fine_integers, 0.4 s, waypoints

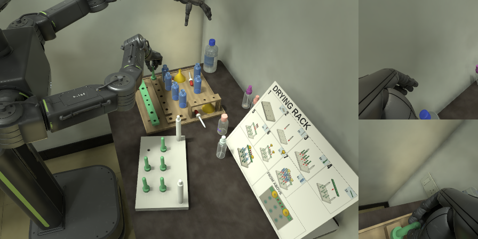R 506 251 86, 0 0 -100, 77 64 0, 5, tips 12 29 105, 20 47 106, 6 47 105, -8 33 50, -17 33 45. L 713 260 281, 14 -28 -95, -98 8 -17, 81, tips 13 10 103, 18 -89 104, 3 -90 105, -11 -90 102, -24 -88 86. Base. Camera 383 -762 875, 15 65 -75, 97 -24 -1
50647,25092,8575,-13257,-28443,50,487,1196,2947,10451,2024,4692,10591,553,4695,10510,-787,3340,4988,-1746,3274,4490,71251,25982,28074,20255,-22445,4633,8060,1263,1035,10330,1772,-8907,10424,332,-8957,10524,-1054,-9009,10211,-2366,-8790,8572,0,0,0

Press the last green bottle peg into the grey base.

50761,25015,9722,-13288,-28450,-15,0,1352,3893,10194,1893,4057,10362,525,4306,10340,-789,3394,4842,-1745,3374,4362,71247,25986,28072,20258,-22447,4622,8060,1264,1034,10330,1774,-8906,10425,332,-8956,10524,-1055,-9010,10211,-2367,-8789,8573,0,-14,0
